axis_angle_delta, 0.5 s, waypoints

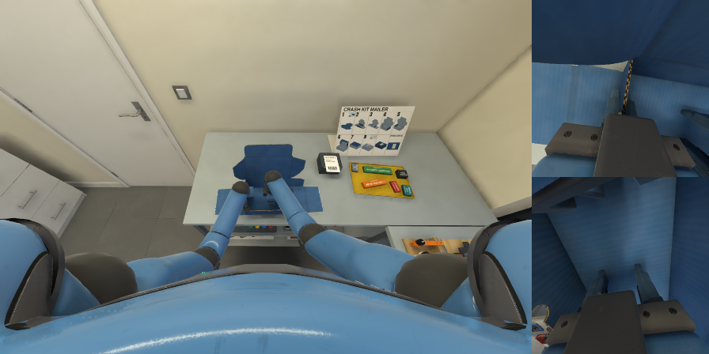R 505 -32 15, 0 0 -100, 100 1 0, 50. L 540 109 24, 38 1 -92, 2 -100 0, 8. Base. Head 0 58. Camera 93 0 907, 53 0 -85, 0 -100 0

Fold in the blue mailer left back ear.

right position: 0.0 0.0 -0.8; rotation: 0.20 0.98 0.03 0.6; gripper: 5.0
left position: 0.3 -0.1 -1.4; rotation: 0.15 0.98 -0.13 0.6; gripper: 0.7
base: 0.0 0.0 0.0
